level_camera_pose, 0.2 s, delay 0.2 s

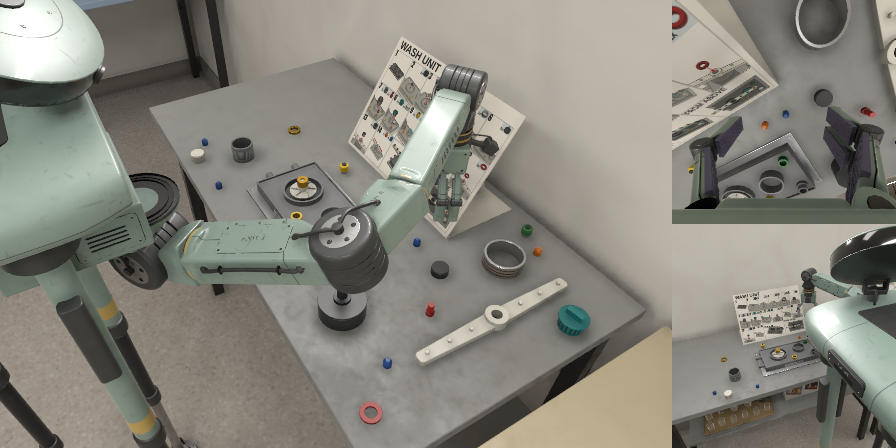R 209 694 799, -1 100 0, -2 0 -100, 100. Base. Camera 824, 0 69 72, 100 0 0
R552673450499600500498500400100 B500500500

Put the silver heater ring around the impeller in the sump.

R575675439500600500498500400100
